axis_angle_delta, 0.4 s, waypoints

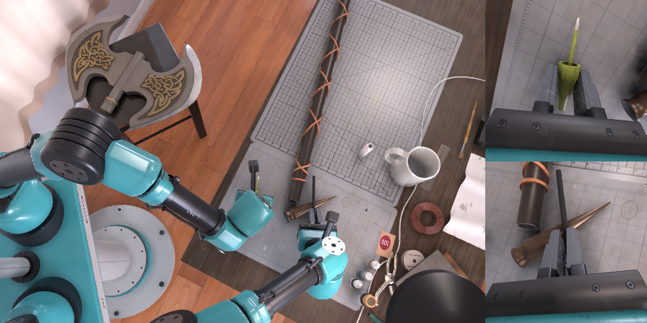R 798 -106 45, 27 74 -62, 94 -34 1, 6. L 658 -14 27, 14 26 -96, 88 -47 1, 24. Camera 580 -145 1081, 7 22 -97, 96 -28 0

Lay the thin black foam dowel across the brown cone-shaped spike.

right position: 0.0 0.0 -0.2; rotation: -0.73 -0.42 0.54 0.1; gripper: 0.4
left position: 0.1 0.0 -0.7; rotation: -0.45 -0.88 -0.16 0.1; gripper: 0.0
